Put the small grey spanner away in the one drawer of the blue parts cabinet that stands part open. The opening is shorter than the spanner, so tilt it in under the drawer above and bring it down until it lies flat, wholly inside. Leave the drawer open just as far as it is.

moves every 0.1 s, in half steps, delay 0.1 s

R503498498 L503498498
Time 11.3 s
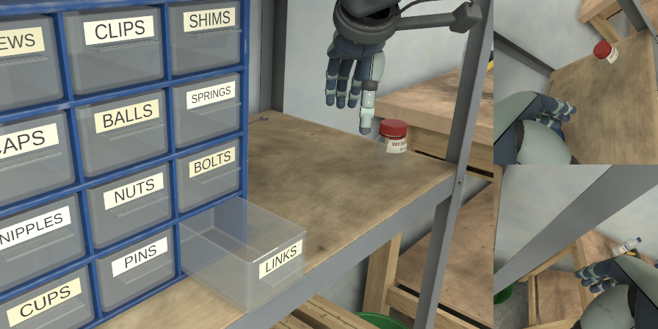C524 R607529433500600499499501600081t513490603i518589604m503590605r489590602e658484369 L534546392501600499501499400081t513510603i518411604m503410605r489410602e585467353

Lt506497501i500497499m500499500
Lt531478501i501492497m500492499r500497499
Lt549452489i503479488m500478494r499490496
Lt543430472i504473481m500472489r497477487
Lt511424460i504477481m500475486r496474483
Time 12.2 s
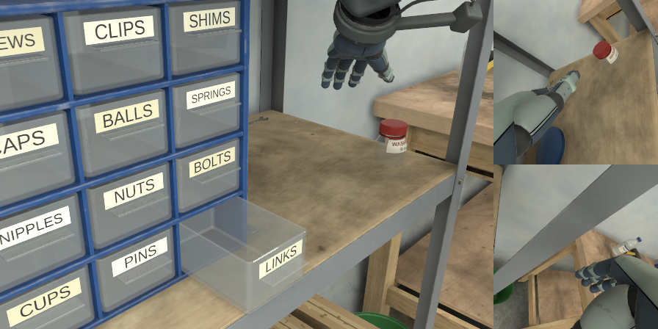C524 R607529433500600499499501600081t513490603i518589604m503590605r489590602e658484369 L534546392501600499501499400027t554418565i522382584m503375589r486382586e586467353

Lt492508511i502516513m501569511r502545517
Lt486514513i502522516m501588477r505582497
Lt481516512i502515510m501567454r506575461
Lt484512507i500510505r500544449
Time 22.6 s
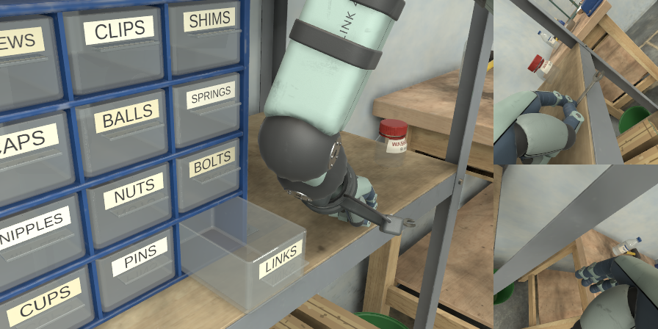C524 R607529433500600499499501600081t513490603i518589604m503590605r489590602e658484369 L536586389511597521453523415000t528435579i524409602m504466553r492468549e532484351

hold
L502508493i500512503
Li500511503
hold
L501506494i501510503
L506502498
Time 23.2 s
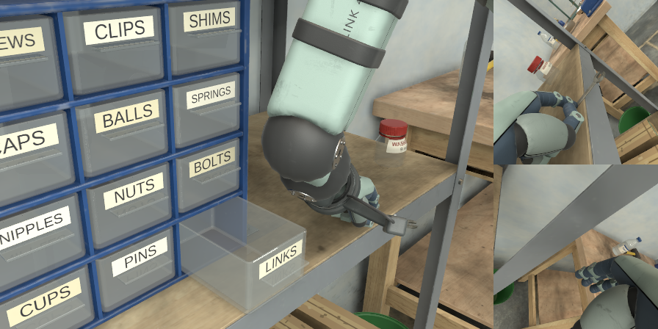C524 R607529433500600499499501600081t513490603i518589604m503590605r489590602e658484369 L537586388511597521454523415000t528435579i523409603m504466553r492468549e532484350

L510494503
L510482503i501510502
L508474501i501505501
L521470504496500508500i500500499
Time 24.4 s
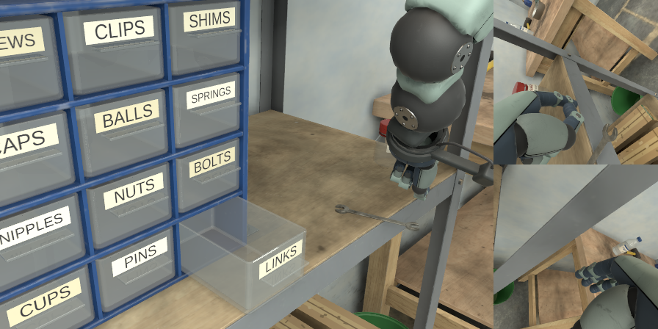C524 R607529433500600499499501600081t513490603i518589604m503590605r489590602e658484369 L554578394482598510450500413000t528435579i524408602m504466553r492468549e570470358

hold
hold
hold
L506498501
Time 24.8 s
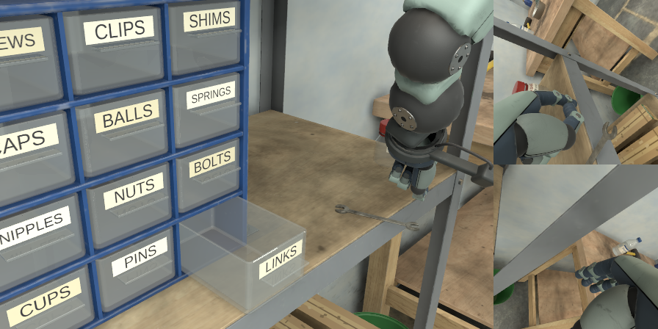C524 R606529433501600499499501600081t513490603i518589604m503590605r489590602e658484369 L553578394482598510450500413000t528435579i524408602m504466553r492468549e570470358

hold
L502498499
hold
hold
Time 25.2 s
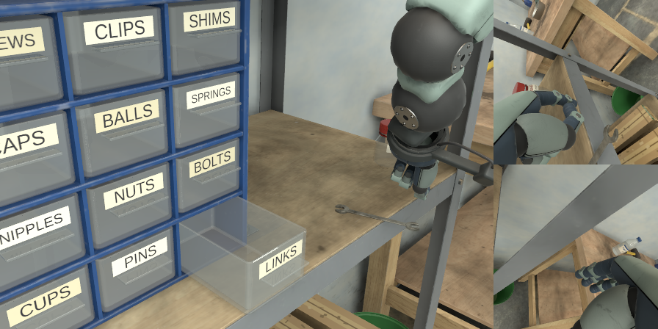C524 R607529433500600499499501600081t513490603i518589604m503590605r489590602e658484369 L554578394482598510450500413000t528435579i524408602m504466553r492468549e570470358

hold
Lt499501502i499500500
Lt498513513i496501501m500499502
Lt494537526i492502502m501499504r500500502
Lt490560524i491503502m501498507r500499504
Lt489558513
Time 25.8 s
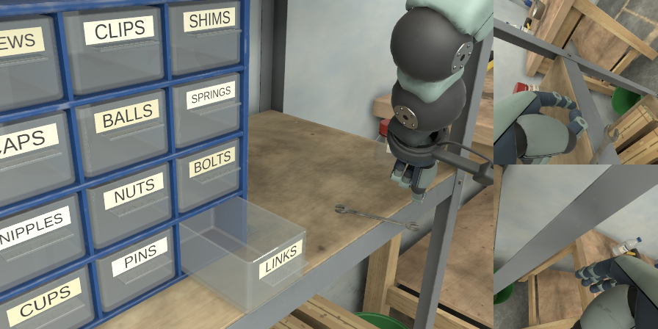C524 R607529433500600499499501600081t513490603i518589604m503590605r489590602e658484369 L553578394482598510450500413000t526446592i521408603m505466555r492468550e571470358

Lt490544501i496502501m500499504r500499504
Lt494525496i498501500m500499503r500499503
Lm500499502
hold
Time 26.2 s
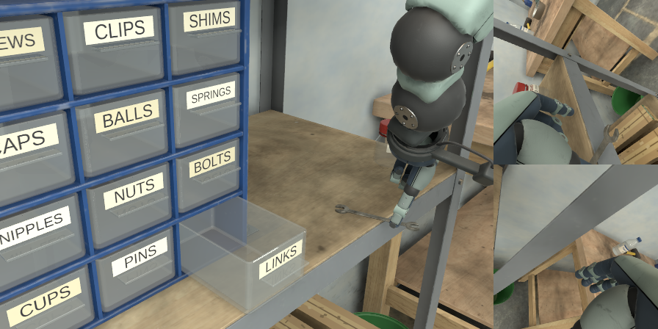C524 R607529433500600499499501600081t513490603i518589604m503590605r489590602e658484369 L553578394482598510450500413055t514506605i514411604m505464561r492467554e570470358

hold
hold
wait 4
L502500499t499491502i499504501
L502502499500502500500t499488502i499508501
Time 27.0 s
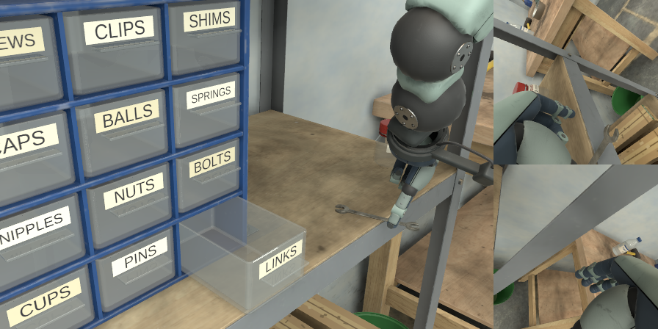C524 R607529433500600499499501600081t513490603i518589604m503590605r489590602e658484369 L553578394482598510450500413059t513510603i513414605m505464563r492466555e570470358

L503502498t500485501i500510500
L503502498t500488500i500508499
L503502498t500490500
L502502499t500491500i500504499
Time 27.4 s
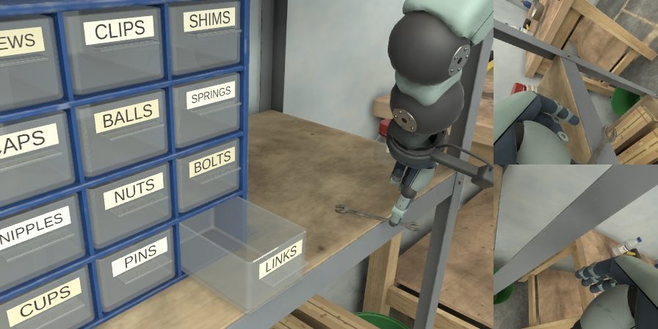C524 R607529433500600499499501600081t513490603i518589604m503590605r489590602e658484369 L554579394483598510449500414037t513494605i513426606m505464563r492466555e570471359

L502502499500502500500t500490500i500507500
L502504499t500490500i500510500
L502504496t500491500i500511500
L502502496t500493500i500511500
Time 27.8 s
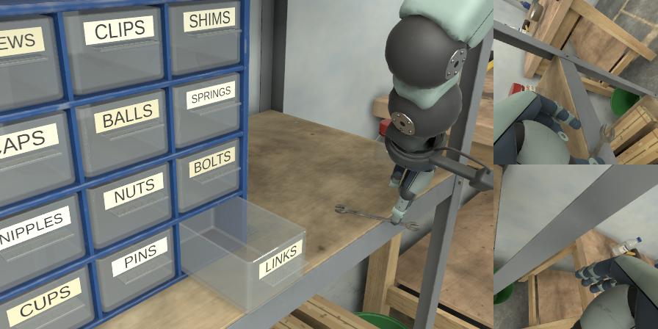C524 R607529433500600499499501600081t513490603i518589604m503590605r489590602e658484369 L553580394483598511449500414022t513483605i513435605m505464563r492466555e569471360

L503502498t500493499i501509499m500500499r500500499
L503502498t500501500i500501500m500499500r499500500
L502506499t500499500i500501500m500499500r499500500
L502510499t501491498i501509498m500500499
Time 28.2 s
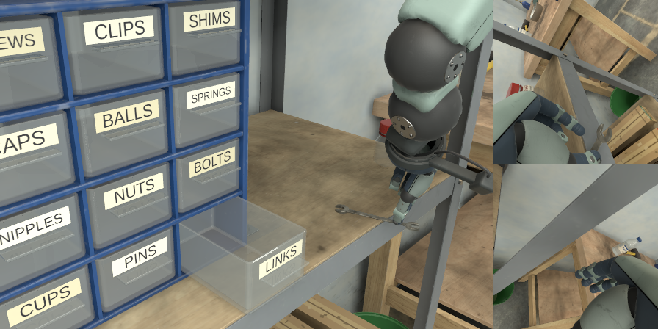C524 R607529433500600499499501600081t513490603i518589604m503590605r489590602e658484369 L554581394483598510449500414013t513478604i513443605m505463562r491466555e568472360

L502512499t502478493i503522493m500500497r500500498
L502512499t499500500i500499500m500501500r501500500e498514517
L502512496t499508502m500500501
L502510496
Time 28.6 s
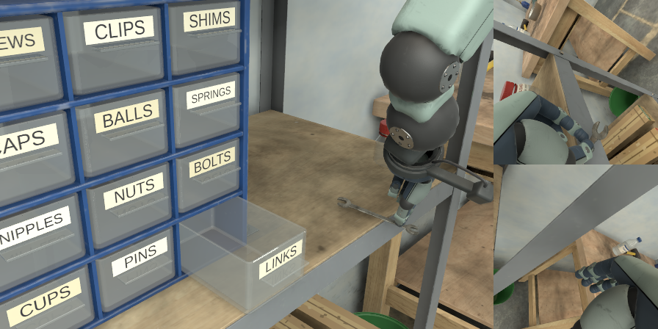C524 R607529433500600499499501600081t513490603i518589604m503590605r489590602e658484369 L554584394483598510449500414000t513468602i514452603m505464561r492466554e567474363

L503508498i499496501m500500501
L502506499
hold
L500500497
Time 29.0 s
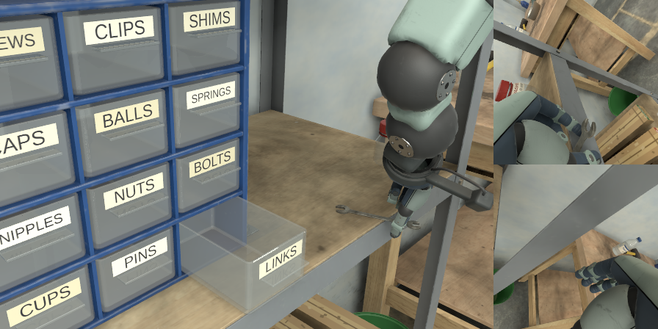C524 R607529433500600499499501600081t513490603i518589604m503590605r489590602e658484369 L554586394483598510449500414011t512477605i513444605m505464562r492466555e565476365

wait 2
L503498498
hold
Lt500495500i500502500
Lt500494500i500504500
Lt500494500
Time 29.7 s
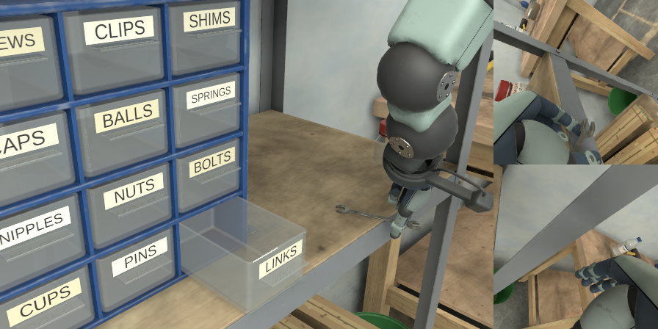C524 R607529433500600499499501600081t513490603i518589604m503590605r489590602e658484369 L554586394483598510449500414010t513477605i513444605m505464562r492466555e565476365

Lt500494500i500504500
Lt500495500i500504500
Lt500495500i500504500
Lt500495500i501505500
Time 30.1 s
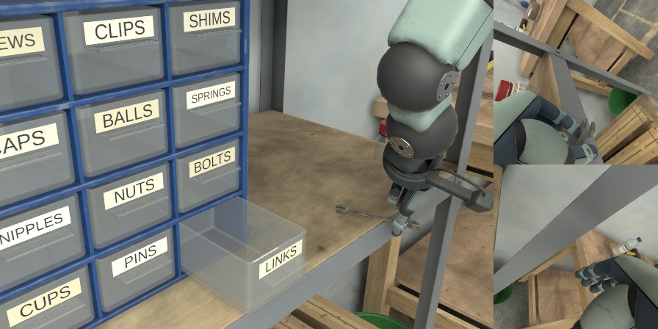C524 R607529433500600499499501600081t513490603i518589604m503590605r489590602e658484369 L554586394483598510449500414001t513470605i513449605m505464562r492466555e565476365

Lt500495499i501505500
Lt500496500i501505500
Lt500498499i500502499
Lt500494498i500505498m500500499r500500499
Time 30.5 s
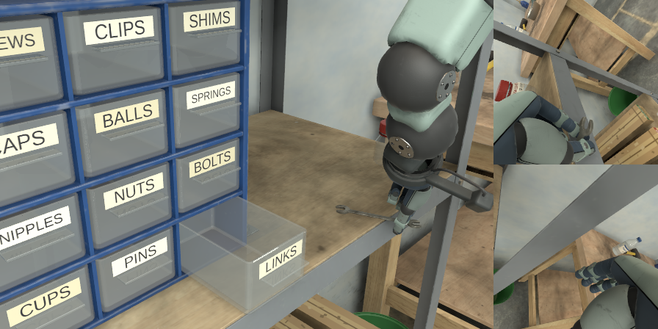C524 R607529433500600499499501600081t513490603i518589604m503590605r489590602e658484369 L554586394483598510449500414000t513466605i514453606m505464562r492466555e565476365

Lt501492497i501506497m500500497r500500497
Li501506498
Lm500500497
Lm500500497r500500498
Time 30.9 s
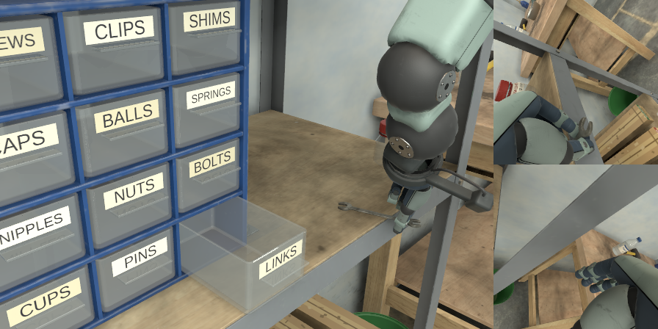C524 R607529433500600499499501600081t513490603i518589604m503590605r489590602e658484369 L554586394483598510449500414000t513464604i514455605m505463560r492466553e565476365

Lr500500498
Lm500500497r500500498
Lr500499498
Lm500500498
Lm500499498
L502494499r500499499
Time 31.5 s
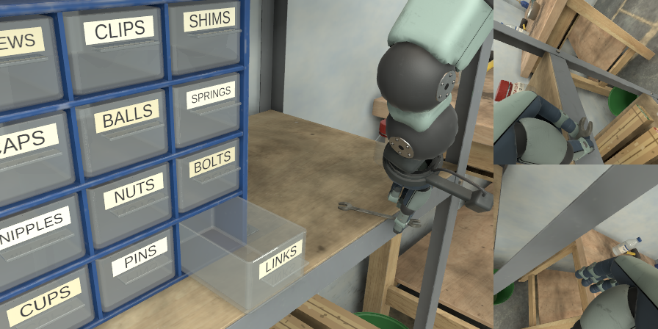C524 R607529433500600499499501600081t513490603i518589604m503590605r489590602e658484369 L554586394483598510449500414000t513464604i514455605m506463555r492465549e565476365

L502486499
L500476497
L500468497
L500460497501502502500
